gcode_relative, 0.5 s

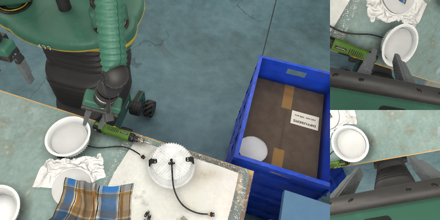R 382 3 1031, 0 0 -100, 0 -100 0, 110. L 403 258 899, 13 -38 -92, 23 -89 40, 39. Base. Camera 831 637 1756, -53 -16 -83, -29 96 0

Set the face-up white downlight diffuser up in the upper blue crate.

T2 G91 G1 X2.4 Y-6.9 Z-21.6 A0.4 B-0.4 C-0.2 S40.0
